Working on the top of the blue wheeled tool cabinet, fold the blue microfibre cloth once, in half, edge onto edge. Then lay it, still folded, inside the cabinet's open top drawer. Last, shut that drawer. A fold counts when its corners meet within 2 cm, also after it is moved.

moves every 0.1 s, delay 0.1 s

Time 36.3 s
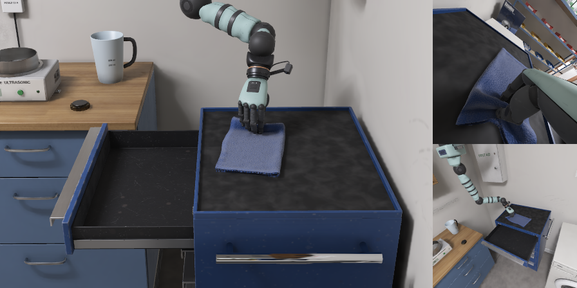C526 R527682646500600500477500403009t515528626i521553626m505552626r489549622l472549610e482614727

Rt503528490i499485494m500494496
Rt504535486i498481492m500491495
hold
hold
Rt504533486m500490495
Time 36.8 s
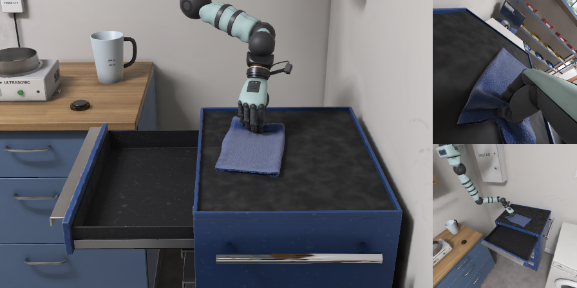C526 R527683646500600500477500403005t514532625i521552626m505552626r489548622l472549610e482614728

Ri498481492
hold
hold
R499499500t504534486
R498494499
R498486497499499501500
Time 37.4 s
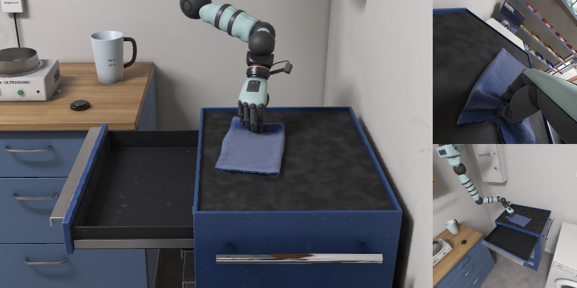C526 R526682646500600500477500403005t514532625i521551626m505552626r489548622l472549610e482614727

R498478494
R498473491499499500500
R497472490498499500500
R497474491498499501500
R498477491498499501500
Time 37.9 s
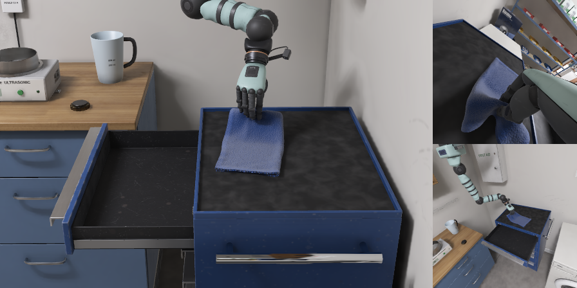C526 R525670642500600498478498402005t514532625i521551626m505552626r489548622l472549610e482613727

R499483493498499501500
R498489496m500489495
R499494498
hold
hold
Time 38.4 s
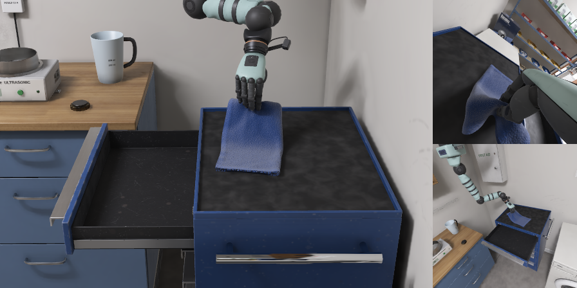C526 R524662639499600495480495402005t514532625i521551626m505552626r489548622l472549610e484613725

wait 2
R499497496500499500500
R498492490499499500500
R496484480499499500500
R494477473499498500500
R493472466498498500500
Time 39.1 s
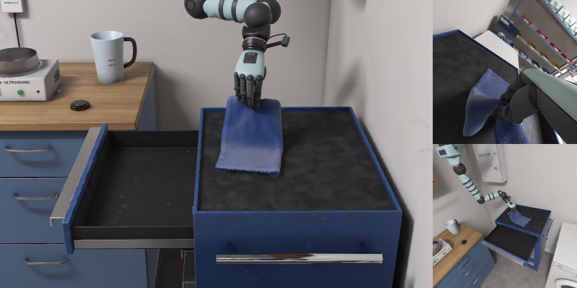C526 R523657633499600494481494402005t514532625i521551626m505552626r489548622l472549610e486612723

R492471464498498500500
R492469462497497500500
R491469463497497500500
R491469463498498501500
R490469462498498501500
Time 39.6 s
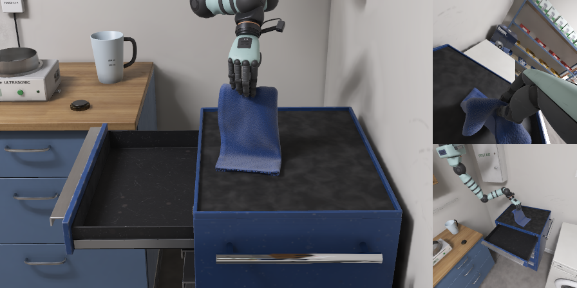C526 R518641613499599490486490402005t515532625i521551626m505552626r489548622l472549610e490609711

R488471462498497500500
R486473463498497500500
R485472462498497500500
R483473462498497500500
R477476465498497500500
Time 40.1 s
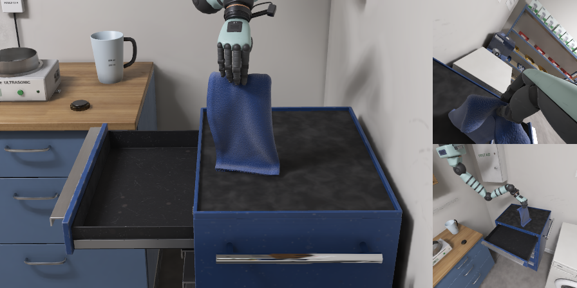C526 R511625591499599487491486401005t515532625i521551626m505552626r489548622l472549610e493601695

R472478468498497500500
R465482473
R459488480499498500500
R454494488499498500500
R451499493499498500500
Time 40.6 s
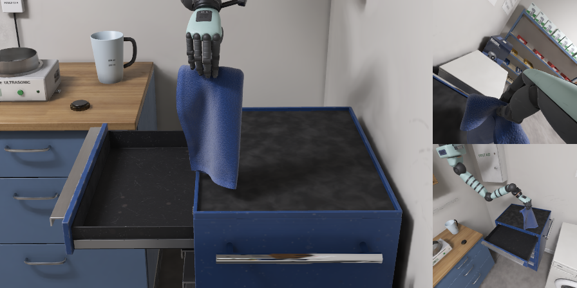C526 R492616576499599484496484401005t515532625i521551626m505552626r489548622l472549610e485597684

R453500496
R455501498500498499500
R457505499
R455510500500498500500
R462517501
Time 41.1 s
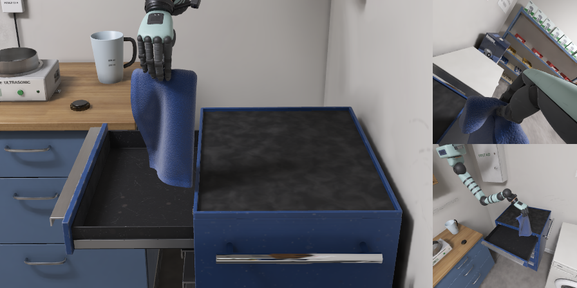C526 R467617574500599484498484401005t515532625i521551626m505552626r489548622l472549610e467600686

R469524500
R477531501
R483535501501499500500
R488538504
R491538506500500500500
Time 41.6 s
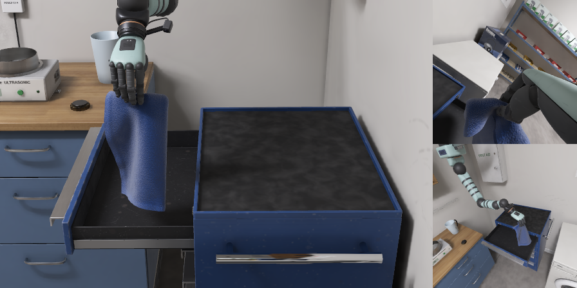C526 R453631575500599485500485401005t515532625i521551626m505552626r489548622l472549610e458601689

R494536514
R497532521501500500500
R500528530502500500500
R501523535502500500500
R501523538503500500500
